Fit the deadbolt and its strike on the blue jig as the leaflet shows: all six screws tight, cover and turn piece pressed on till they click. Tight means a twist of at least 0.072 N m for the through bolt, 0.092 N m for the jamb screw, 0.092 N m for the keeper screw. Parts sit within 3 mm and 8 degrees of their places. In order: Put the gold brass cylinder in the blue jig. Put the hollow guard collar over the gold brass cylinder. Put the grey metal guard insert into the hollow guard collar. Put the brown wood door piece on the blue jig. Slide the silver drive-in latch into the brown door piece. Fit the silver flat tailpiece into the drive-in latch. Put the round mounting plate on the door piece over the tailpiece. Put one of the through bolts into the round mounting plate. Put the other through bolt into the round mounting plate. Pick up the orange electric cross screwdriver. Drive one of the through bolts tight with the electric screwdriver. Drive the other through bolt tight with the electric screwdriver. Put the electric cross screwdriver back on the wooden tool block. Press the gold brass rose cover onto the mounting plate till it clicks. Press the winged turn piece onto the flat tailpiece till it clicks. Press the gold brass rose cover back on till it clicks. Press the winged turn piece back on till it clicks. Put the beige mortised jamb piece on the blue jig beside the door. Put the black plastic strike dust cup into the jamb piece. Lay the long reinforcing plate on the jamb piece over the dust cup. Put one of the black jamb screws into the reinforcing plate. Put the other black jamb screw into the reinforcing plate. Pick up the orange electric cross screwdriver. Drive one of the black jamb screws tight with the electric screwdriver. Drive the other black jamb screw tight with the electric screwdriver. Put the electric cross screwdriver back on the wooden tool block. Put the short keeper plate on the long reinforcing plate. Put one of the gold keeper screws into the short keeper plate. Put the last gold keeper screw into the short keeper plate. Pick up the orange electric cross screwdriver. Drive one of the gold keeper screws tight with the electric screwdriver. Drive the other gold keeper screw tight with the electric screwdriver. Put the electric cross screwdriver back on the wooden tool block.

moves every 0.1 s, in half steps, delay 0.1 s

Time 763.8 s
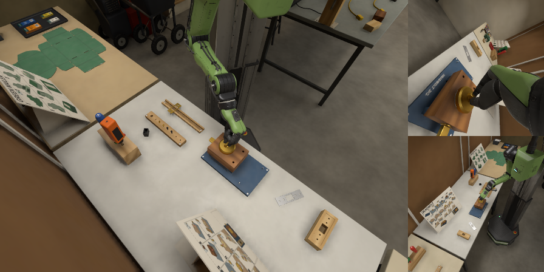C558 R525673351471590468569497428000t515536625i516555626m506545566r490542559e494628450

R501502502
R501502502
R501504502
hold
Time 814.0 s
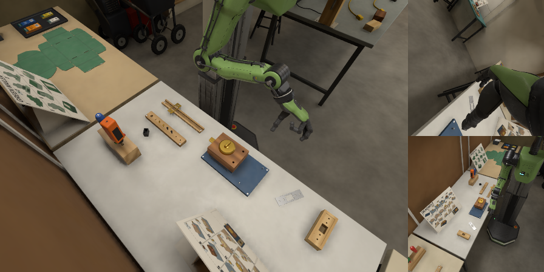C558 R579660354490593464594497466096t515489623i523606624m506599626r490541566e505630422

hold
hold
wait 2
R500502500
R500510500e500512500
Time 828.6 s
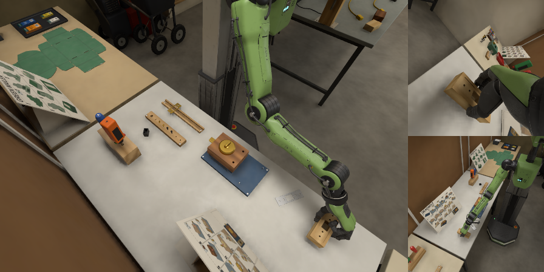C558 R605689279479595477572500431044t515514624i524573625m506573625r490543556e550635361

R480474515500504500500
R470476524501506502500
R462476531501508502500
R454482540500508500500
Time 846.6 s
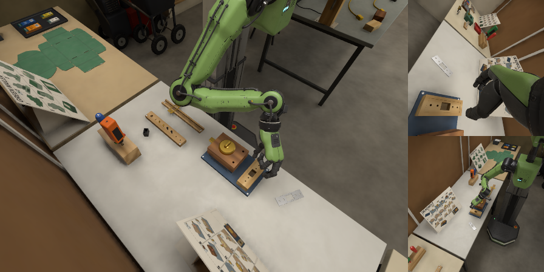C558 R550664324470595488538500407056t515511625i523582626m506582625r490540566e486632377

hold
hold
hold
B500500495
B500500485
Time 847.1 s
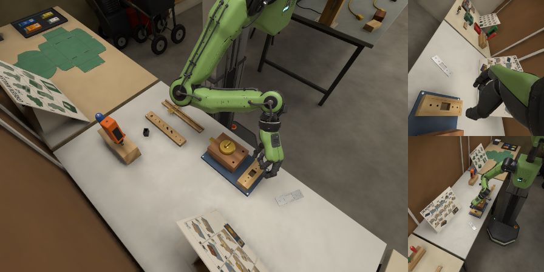C558 R550664324470595488538500407056t515511625i523582626m506582625r490540566e486631377

B500500472
R496500501 B500500460
B500500449
B500500440
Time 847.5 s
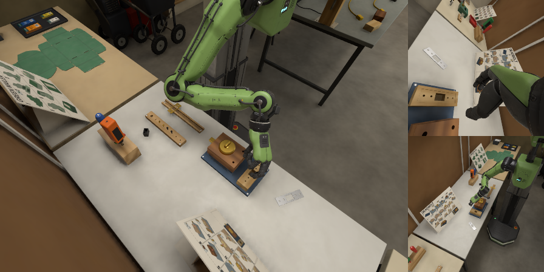C558 R536664325469595491528500404056t515511625i523582626m506582625r490540566e478631384

B500500432
R500500500500502500500 B500500426
B500500422
R498500501 B500500420
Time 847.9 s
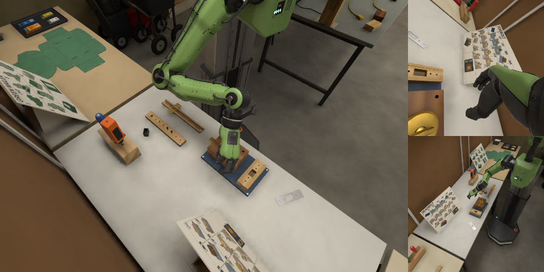C558 R510664330468595498506500400056t515511625i523582626m506582625r490540566e465631399

B500500419
B500500420
B500500424
B500500429
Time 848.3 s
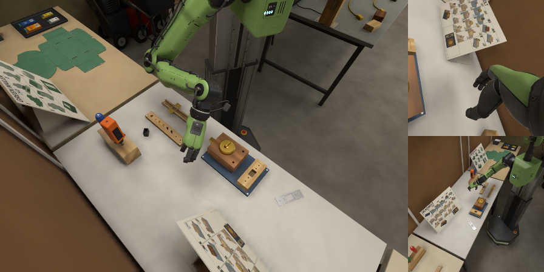C558 R483664341468595505483500401056t515511625i523582626m506582625r490540566e455631420

B500500436
B500500445
R502498499 B500500455
B500500466
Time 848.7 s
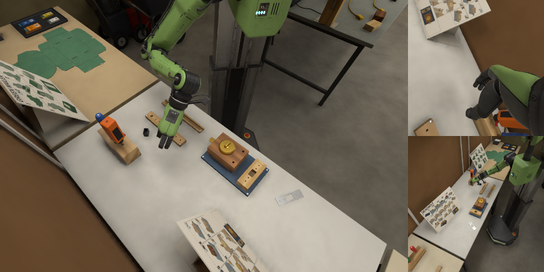C558 R465664354470595510467500405056t515511625i523582626m506582625r490540566e452631435

B500500478
R501500497500498500500 B500500490
R503500497
hold
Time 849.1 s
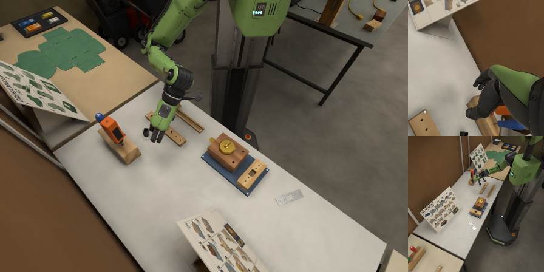C558 R462664357470595511464499407056t515511625i523582626m506582625r490540566e451631439

hold
hold
hold
R499502503500504500500t500505500i500496500m500495500
R495506504502508499500
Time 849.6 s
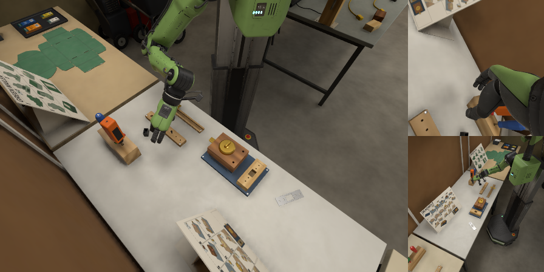C558 R462664357470595511464500407054t515512625i523582626m506581625r490540566e451631439

R488512508504512499500t500505500i500495500m500495500
R485516511503516497500i500498500m500499500
R482518516503520497500t500509499i500495499m500495499r500501498
R480520517503524497500t500503499i500497499m500498499r500500499
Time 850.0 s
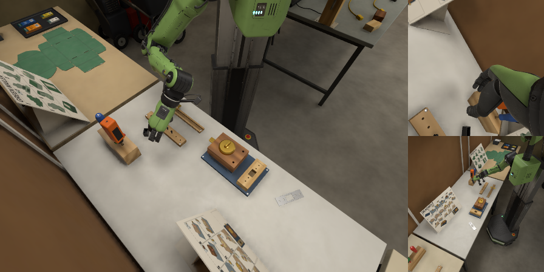C558 R459667359473595517453503412043t515518624i523576626m506576625r490540566e451631439

R478520517504526499500t500499500i501500500m500500501r501500500
R478520517504526499500i500502500m500502500r500500501
R478522517504526499500m500501500
R479522519504526499500
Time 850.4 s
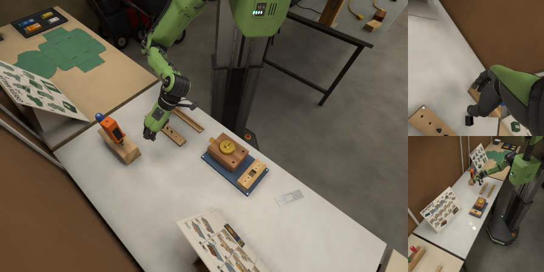C558 R455672363479595524438506422043t515518624i524576625m506576625r490540566e451631439

R481520519504526499500
R480518517504524501500
R480520517503524501500
R478520517503526501500
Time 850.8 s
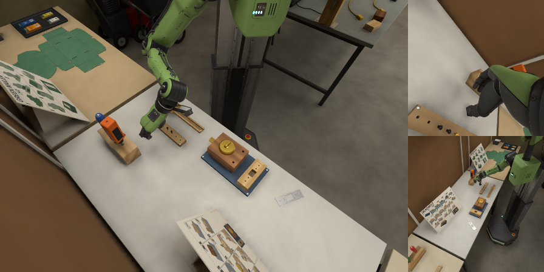C558 R451675366483594529426507433044t515518624i523576625m506576625r490540566e452632439

R478520517503526501500
R480520517503526501500
R479520519503526503500
R479520519501526504500
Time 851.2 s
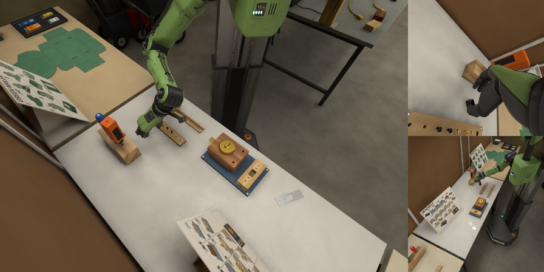C558 R447680370488594533415508448044t515518624i523576625m506576625r490540566e452632438

R478520517501526504500
R479520519501526504500
R478520517501524504500
R478520517502524506500
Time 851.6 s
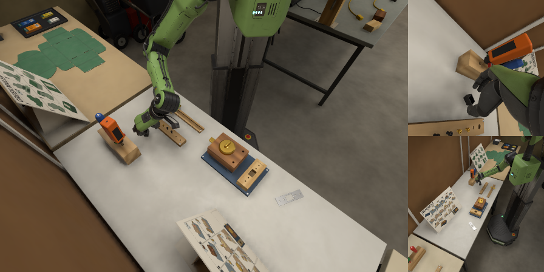C558 R443684374492593536406506465044t515518624i523576625m506576625r490540566e453633438

R478520517502526506500
R481520519502524506500
R484518516500522506500
R486514515499520504500
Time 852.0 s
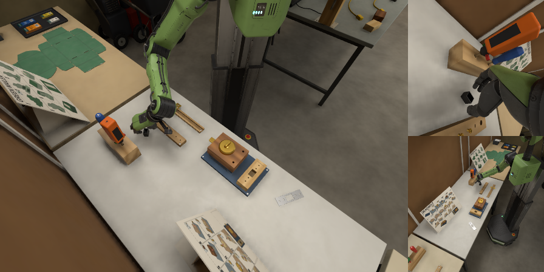C558 R439689378496592538402503482044t515518624i523576625m506576625r490540566e453633437

R489510512501514504500
R492508509501510504500
R495504504
hold
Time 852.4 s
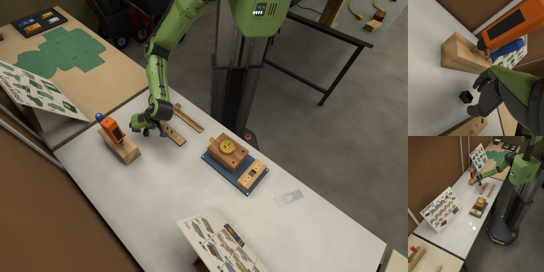C558 R437691380497592539400500493044t515518624i523576625m506576625r490540566e454634436

hold
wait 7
R498506501500502500500
R496510501500504500500
R494514500500506500500
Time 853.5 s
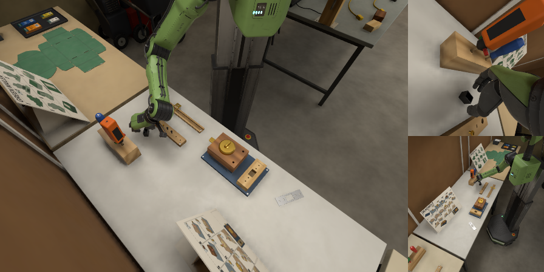C558 R436691380497592539400500493044t515518624i523576625m506576625r490540566e454634436

R493516498500506500500
R494518500498508501500
R496516499498508501500
R496516501500506500500
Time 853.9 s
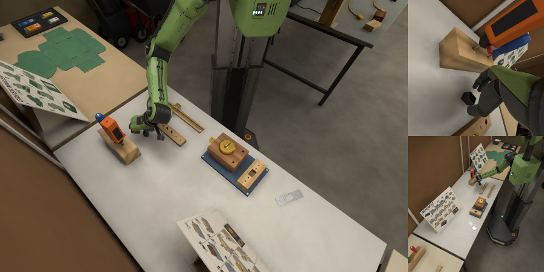C558 R435695380499592538400500498044t515518624i523576625m506576625r490540566e455635435

R496514501500504500500
R497510503
hold
hold
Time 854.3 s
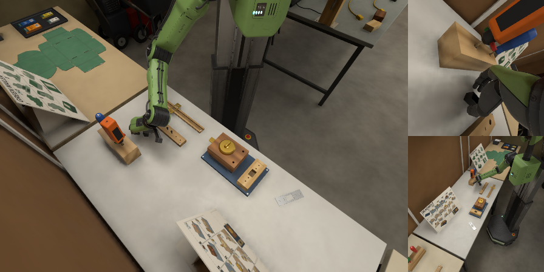C558 R434697380501592538400500501044t515518624i523576625m506576625r490540566e456635434

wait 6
Rt500505500i500496500m500496500
R500502500498500501500
Rt500505500i500496500m500496500
Rt500504500i500496500m500496500
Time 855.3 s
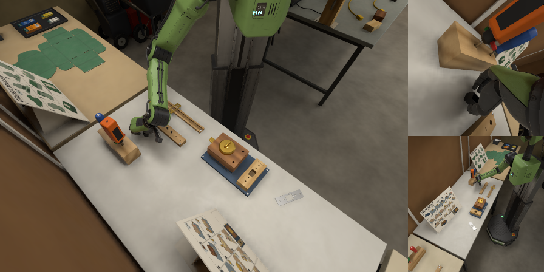C558 R434698380500593537400500501036t515522624i523573625m506573625r490540566e456635434

R502500499t500504500i500496500m500496500
Rt500504500i500496500m500496500
Rt500504500i500496500m500496500
Rt500504500i500496500m500496500
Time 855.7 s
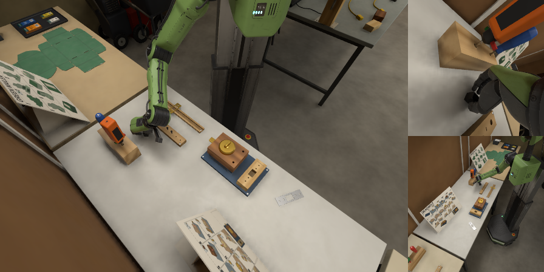C558 R435698380501593537400500501026t515527625i523568625m506567625r490540566e456635434

Rt500505500i500496500m500496500
Rt500504500i500496500m500496500
Rt500504500i500496500m500496500
Rt499500500i500496500m500496500
Rt500504499i500499500m500499500r500500499
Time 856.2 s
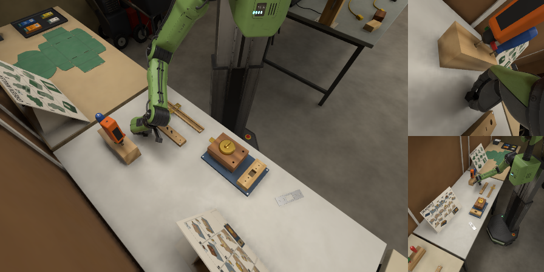C558 R435698380501593537400500501017t515530625i524563625m506563625r490540566e456635434

Rt500507498m500499499r500500497
Rt501508498i500500499m500500499
Rt501508498i500497499m500497499r500500497
Rm500496499r500500497
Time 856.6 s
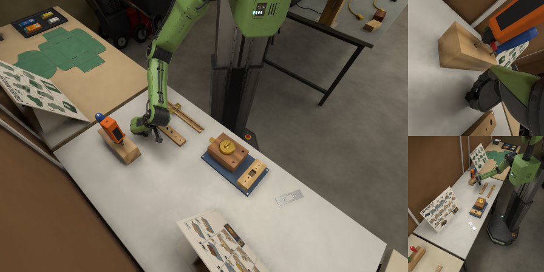C558 R435698380501593537400500501017t515532624i524564625m506564625r490540563e456635434

Ri499496499
Rr500501498
hold
hold
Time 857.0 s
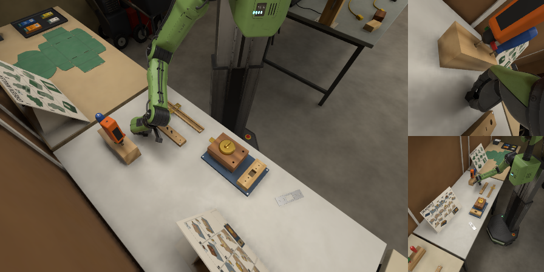C558 R435698380501593537400500501016t515532624i523563625m507563625r490541560e456635434

hold
R502492499502498499500
R502484499504494501500
R504476499504492501500
R504474499504490501500
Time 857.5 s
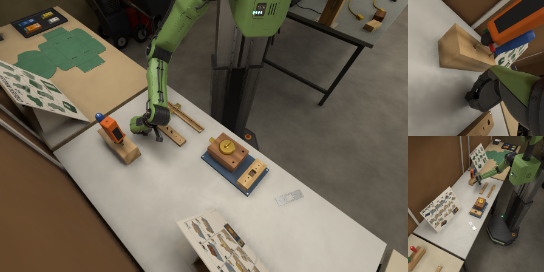C558 R435695380499592539400500498016t515532624i523563625m507563625r490541560e455635435

R506472498504490501500
R505474496504490499500
R509476495504488499500
R512480492503486497500
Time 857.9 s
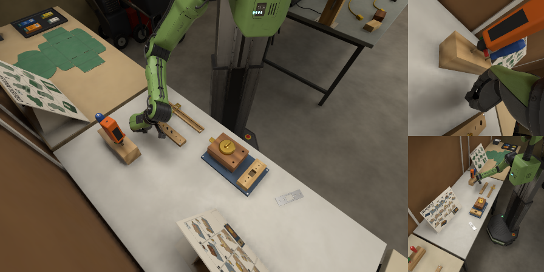C558 R436689379496591542401501490016t515532624i523563625m507563625r490541560e453633435

R516482491503482495500
R517482488503478495500
R520482485500476494500
R524480482500474494500
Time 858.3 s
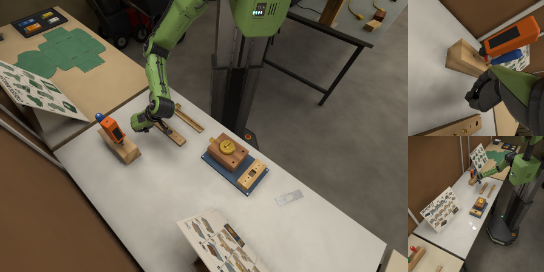C558 R439685377493591542403505475016t515532624i523563625m507563625r490541560e453633436

R526480481500472494500
R526480483500472494500
R524480484500472494500
R524480482500472494500
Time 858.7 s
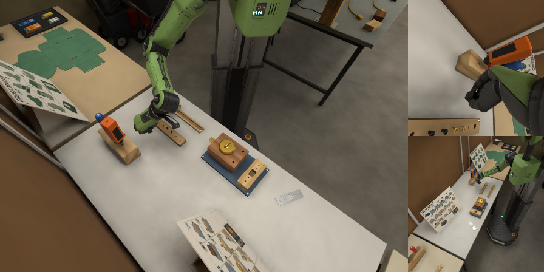C558 R444681374489591540411509456016t515532624i523563625m507563625r490541560e452632437

R526480481500472494500
R526482481498472494500
R526482481499472496500
R526482483499472496500
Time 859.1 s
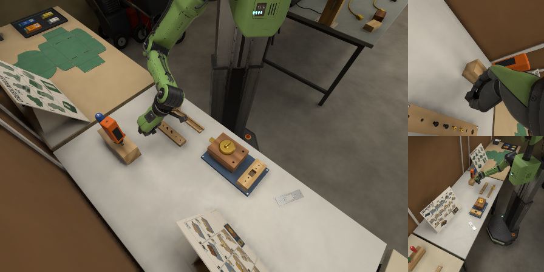C558 R449677370484591537422511439016t515532624i523563625m507563625r490541560e452632438

R528482483499472496500
R526482483499472496500
R526482483497472499500
R528484483497472499500
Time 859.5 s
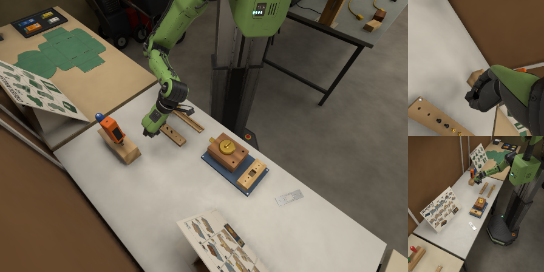C558 R453674367479592533434512426016t515532624i523563625m507563625r490541560e453633438

R528484483497470499500
R530484482497472499500
R531482484496472499500t501506499m499495498r500500499
R529482485496472499500
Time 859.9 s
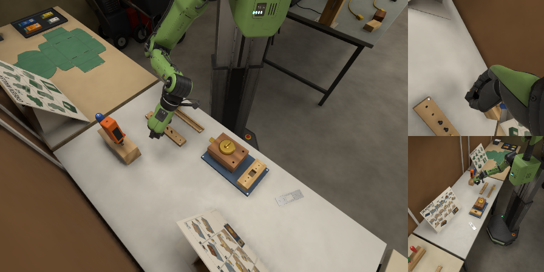C558 R459670363474593526451511413016t515532624i523563625m507563625r490541560e454634438

R529484485496472501500
R529484485496472501500
R529484485494472502500
R529484485494472502500t500507498m500497499
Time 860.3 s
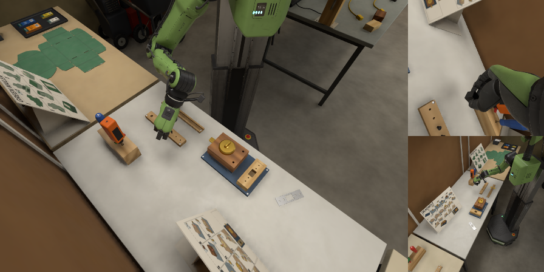C558 R465666359468593516472507404016t516531625i523563625m506562625r490541559e456635439

R529486487494472502500
R527486487494474502500
R525488488494478502500
R521490487494480502500
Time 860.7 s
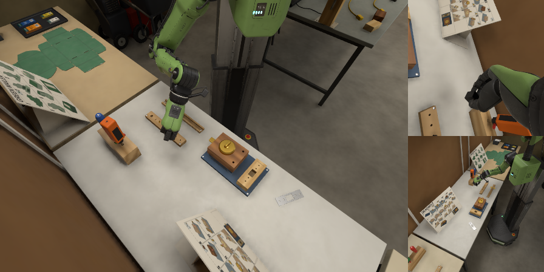C558 R470664356464593507489503401016t516531625i523563625m506562625r490541559e457636440

R516492491494486502500
R511496494496490501500
hold
hold
